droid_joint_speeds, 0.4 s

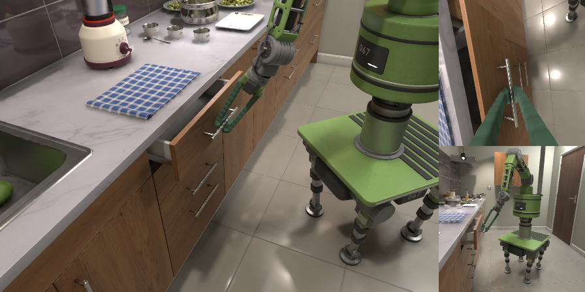R joints -10 61 101 -92 24 53, 719 -22 794, 36 -35 -86, -61 61 -50, 7. Torso joints 73. Camera 1032 887 1440, -24 -75 -61, -94 33 -4

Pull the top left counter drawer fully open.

[-0.35, -0.09, 0.35, -0.18, 0.11, 0.58, 1.00, 0.000]
